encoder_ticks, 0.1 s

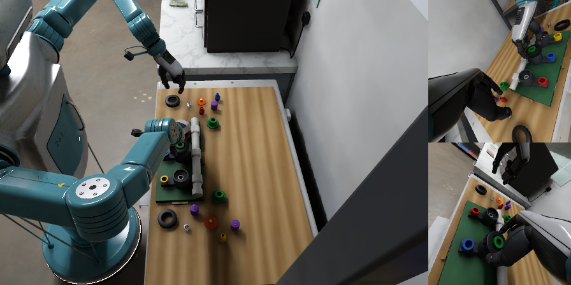R joints 113 25 -115 106 -97 34 -155, 478 3 94, 0 0 -100, 47 88 0, 33, tips 14 13 124, 15 78 125, 7 43 64. L joints 129 64 -121 129 74 -49 43, 457 207 152, 1 0 -100, -87 49 -1, 22, tips 15 -21 124, 15 -72 126, 7 -44 74. Torso joints 278. Base. Camera 526 -589 900, 6 60 -80, 100 -6 3
3338,2329,740,3249,941,2433,283,33,14,13,124,15,78,125,7,43,64,3519,2771,674,3519,2886,1486,2537,22,15,-21,124,15,-72,126,7,-44,74,278,0,0,2048

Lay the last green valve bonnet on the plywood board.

3343,2331,745,3251,951,2439,279,17,16,33,121,17,58,122,7,44,63,3518,2763,678,3520,2883,1484,2548,22,15,-22,124,15,-72,126,7,-43,73,278,0,0,2048
